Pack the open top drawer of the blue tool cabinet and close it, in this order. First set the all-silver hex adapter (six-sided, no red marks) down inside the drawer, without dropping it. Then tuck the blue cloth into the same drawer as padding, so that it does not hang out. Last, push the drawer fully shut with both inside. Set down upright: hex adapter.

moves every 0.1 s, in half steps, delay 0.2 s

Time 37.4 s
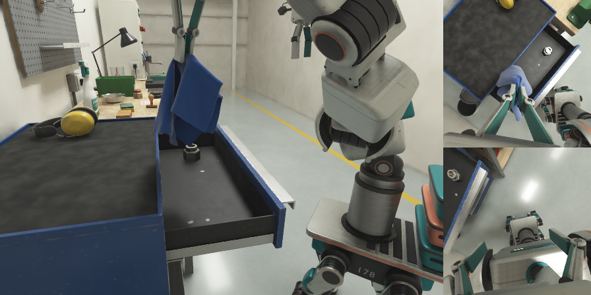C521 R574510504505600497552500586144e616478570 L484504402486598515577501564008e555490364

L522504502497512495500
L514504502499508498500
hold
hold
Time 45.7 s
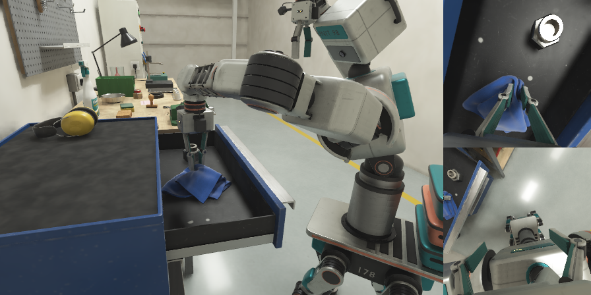C521 R574510504505600497552500586144e616478570 L482590444500600500590500544049e525515372

L500500500
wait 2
L500494500
L500484500
L500468500
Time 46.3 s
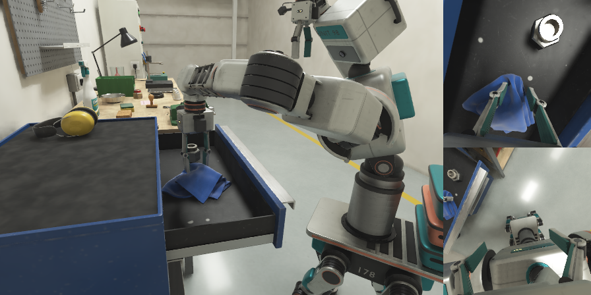C521 R574510504505600497552500586144e616478570 L482590444500600500590500544050e525515372

L500450500
L500440500
L500434500e512480503
L501434498
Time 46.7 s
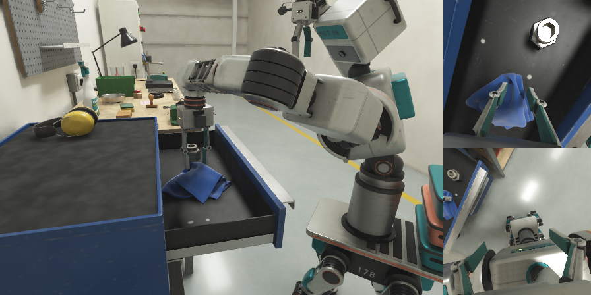C521 R574510504505600497552500586144e616477570 L482584444500600500590500543050e526512372

L502434499
L502432501
L502430501
L502438501
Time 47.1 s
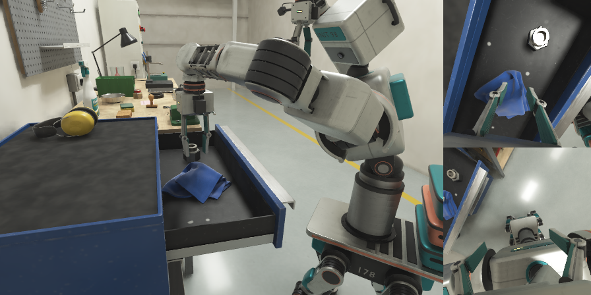C521 R574510505505600497552500586144e616478570 L482573444500600500590500544050e528508373

L498448499
L500460500
L500466500
L500478500
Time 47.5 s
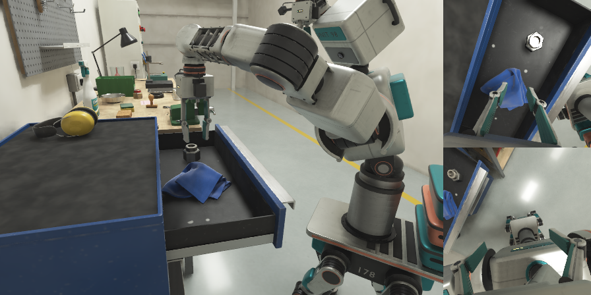C521 R574510505505600497552500586144e615478570 L483562444500600500590500544050e530503375

hold
hold
hold
hold
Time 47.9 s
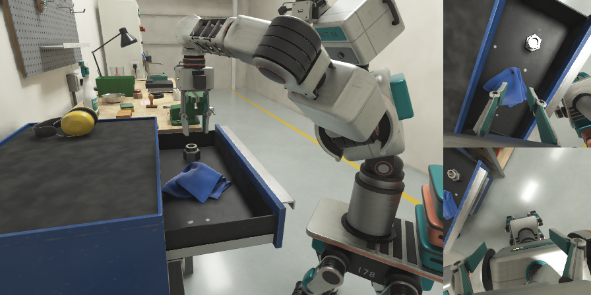C521 R574510504505600497552500586144e616478570 L483559444500600500590500544050e531501376

L513500504500502500460
L529500508499504502460
L552500513499508502460
L568498516499510504460
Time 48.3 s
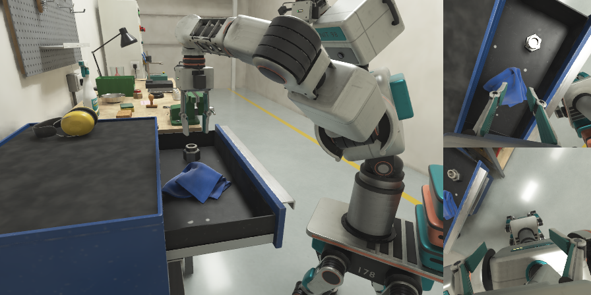C521 R574510504505600497552500586144e616478570 L484559445500600500590500543050e531501375

L578500517499510504485e513506479
L582502520499510504500
L581502522499512504500
L582502524499512504500
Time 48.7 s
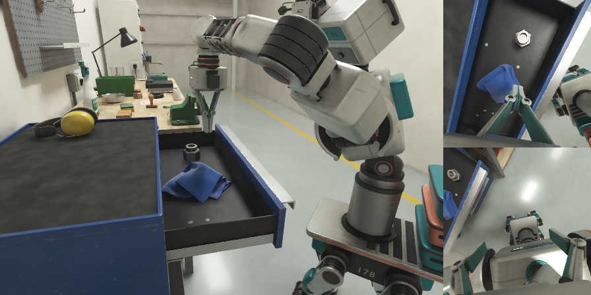C521 R575510504505600497552500586144e616478570 L495558447497600499592503538000e534502372

L582502524499512502500
L581502522498512501500
L579502521498512501500
L579500521499512502500
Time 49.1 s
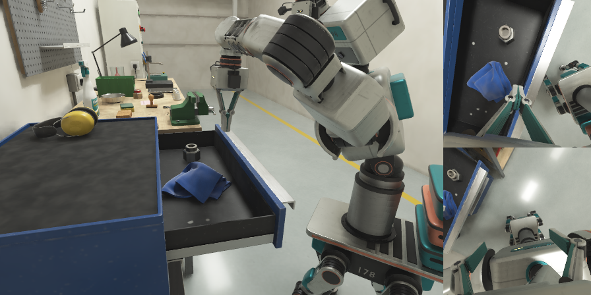C521 R574510504505600497552500586144e616478570 L509559451494600499595506532000e536500371

L581498522499512502500e504488507
L579498521499512502500
L573506520499510502500
L564518517499508502500
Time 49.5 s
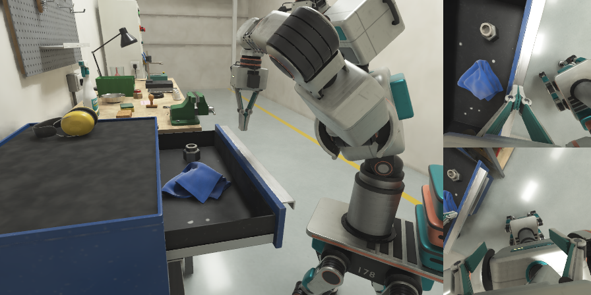C521 R574510504505600497552500586144e616478570 L523559454492600498597509524000e537498372

L547536512499506502500
L526552505500504500500
L508568502e474524503
L498576499
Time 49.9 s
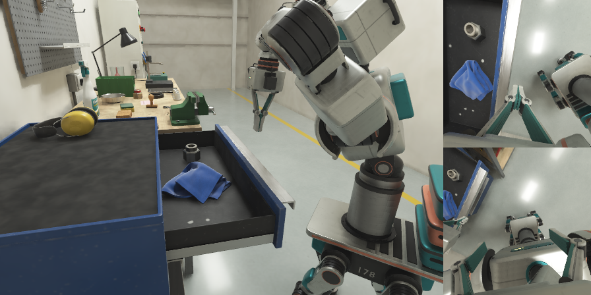C521 R575510504505600497552500586144e616478570 L533562457489599497597511520000e536496374

L496570499
L498560499500502500500e490508505
L499546502500504500500e525460514
L498532499500502500500e563420521
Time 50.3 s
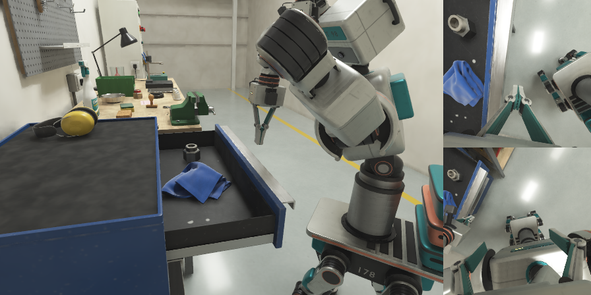C521 R574510504505600497552500586144e616478570 L534575457490599497598510519000e532500375

L496516499502498501500e564424517
hold
hold
hold
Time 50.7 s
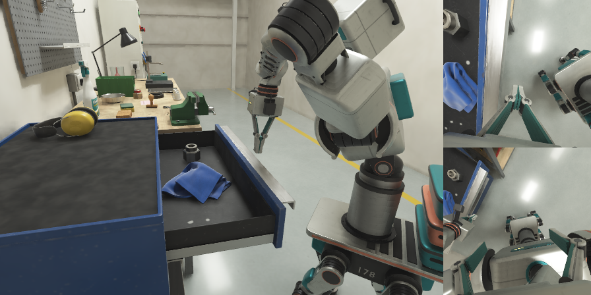C521 R575510504505600497552500586144e616478570 L533580457490599497598510519000e541489378

hold
hold
hold
L492502500
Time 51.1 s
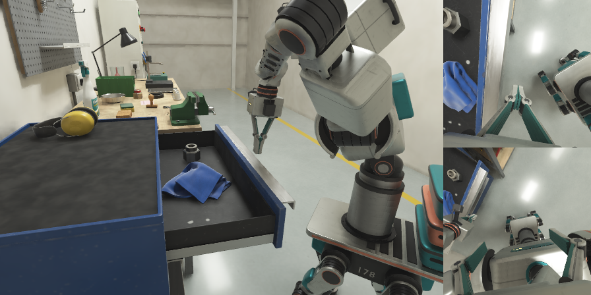C521 R575510505505600497552500586144e616478570 L533580457490599498598510519000e541489378

L487500500498502499500
L482500497
L483500495
L481500494
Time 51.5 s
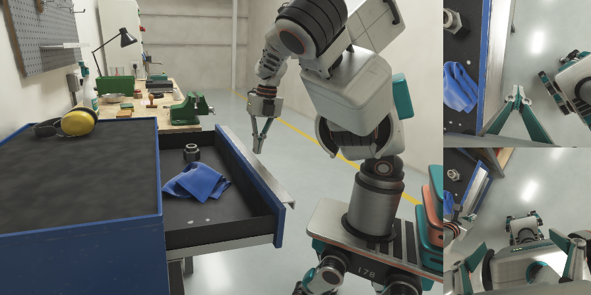C521 R574510504505600497552500586144e616478570 L532580457490599497598510519000e541489378

L480500496
L480500496
L481502494
L479502494
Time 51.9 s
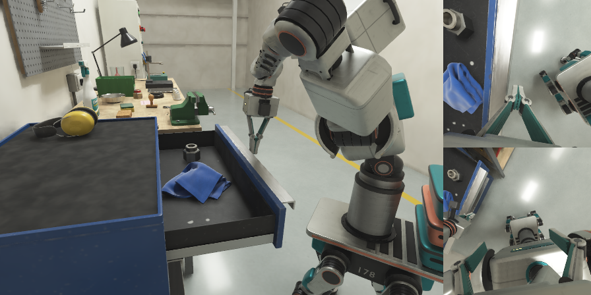C521 R574510504505600497552500586144e616478570 L529580456490600497598510518000e541490377

L475500493
L469500493
L465500492
L463500491
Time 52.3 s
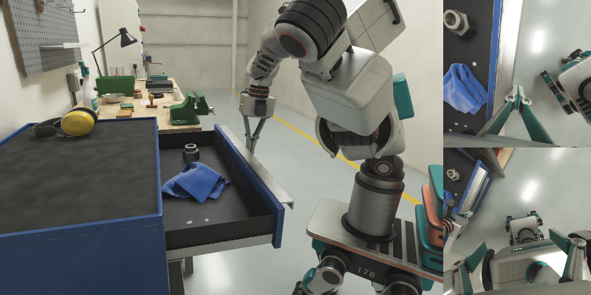C521 R575510505505600497552500586144e616478570 L525580455491600497598510518000e540491377

L461500491
L459502490
L459502490
L459502490
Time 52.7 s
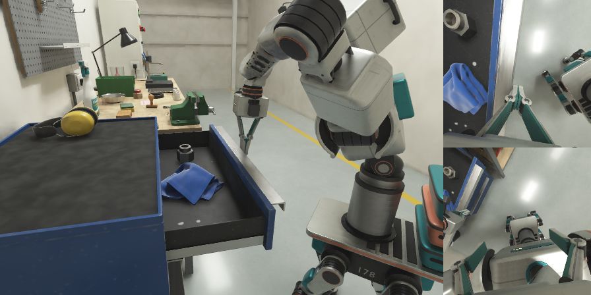C521 R575510505505600497552500586144e616478570 L520580454491600497598510518000e540492376

L459502490
L457502489
L457502489
L457502489
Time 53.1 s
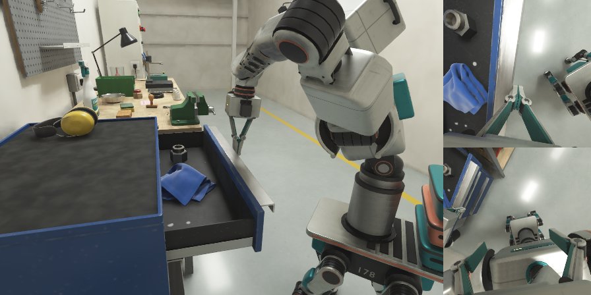C521 R575510504505600497552500586144e616478570 L514580452491600497598510518000e539493375

L457500489
L460500488
L460502488
L460502488
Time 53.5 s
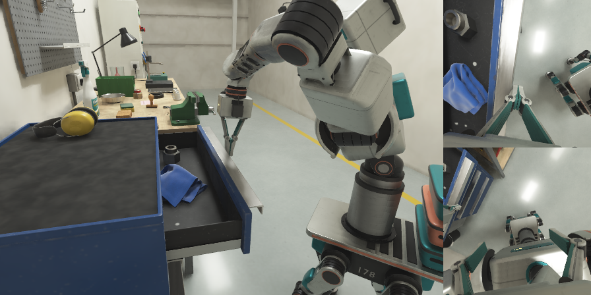C521 R575510505505600497552500586144e616478570 L507580451491600497598510518000e538494375

L460502488
L458502488
L458502488499500502500
L458502488
